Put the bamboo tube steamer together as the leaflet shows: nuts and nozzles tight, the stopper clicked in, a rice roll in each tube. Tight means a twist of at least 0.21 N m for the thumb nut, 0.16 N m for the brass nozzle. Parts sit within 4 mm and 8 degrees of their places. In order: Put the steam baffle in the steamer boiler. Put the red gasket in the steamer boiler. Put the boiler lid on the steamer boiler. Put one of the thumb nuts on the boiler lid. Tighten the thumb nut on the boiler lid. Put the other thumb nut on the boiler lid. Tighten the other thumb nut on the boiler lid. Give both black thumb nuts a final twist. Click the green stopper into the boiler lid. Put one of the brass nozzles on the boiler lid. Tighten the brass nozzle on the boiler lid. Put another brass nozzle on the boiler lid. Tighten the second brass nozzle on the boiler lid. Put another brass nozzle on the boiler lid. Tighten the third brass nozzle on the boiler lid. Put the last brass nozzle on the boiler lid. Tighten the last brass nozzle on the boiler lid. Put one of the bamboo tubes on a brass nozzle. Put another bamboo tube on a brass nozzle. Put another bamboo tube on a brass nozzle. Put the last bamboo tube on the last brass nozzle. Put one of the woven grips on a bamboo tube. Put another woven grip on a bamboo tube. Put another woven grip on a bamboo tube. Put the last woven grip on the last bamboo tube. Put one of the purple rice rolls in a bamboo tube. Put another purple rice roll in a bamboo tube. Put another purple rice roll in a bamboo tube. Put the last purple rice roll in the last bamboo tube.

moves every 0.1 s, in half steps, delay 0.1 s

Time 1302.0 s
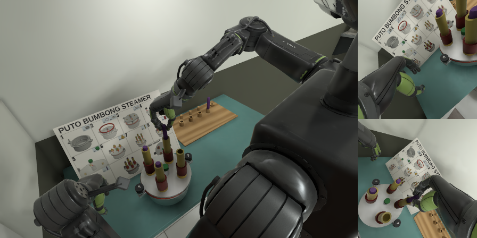C538 R482598363497600501407497536008t513535624i523557625m506559625r490542558l478541553e557542412 L438626315500600500536500407041t515481624i523425625m506425625r490460566l478461560e484634266

R502510500t501504499m500497498
R502510500
R502510500
R504510500
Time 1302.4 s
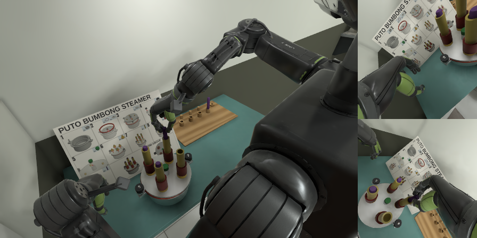C538 R481601363497600501407497537008t514535624i523557625m506558625r490542558l478541553e556544412 L438626315500600500536500407041t515481624i523425625m506425625r490460566l478461560e484634266

R504508500
R504508500
R504510498e498500498
R504510498
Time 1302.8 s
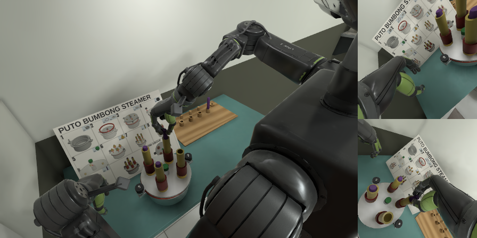C538 R482603363497600501407497536008t514535624i523557625m506558624r490542558l478541553e556545412 L438626315500600500536500407041t515481624i523425625m506425625r490460566l478461560e484634266

R502508500
R502508500
R502506498
R504504498
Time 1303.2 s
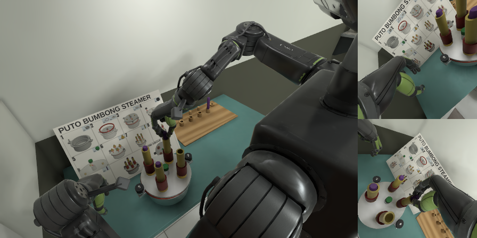C538 R481606363497600501407497536008t514535624i523557625m506558624r490542558l478541553e555545412 L438625315500600500536500407041t515481624i523425625m506425625r490460566l478461560e484634266

R504502500
R504502500
R504502502
hold
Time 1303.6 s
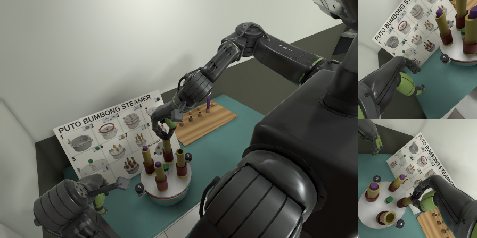C538 R482607363497600501407497536008t514535624i523557625m506558624r490542558l478541553e555546412 L438625315500600500536500407041t515481624i523425625m506425625r490460566l478461560e484634266

hold
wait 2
Rt500502500i500499500m500499500
Rt499500500i500499500m500499500
Rt500498500i500502500m500502500
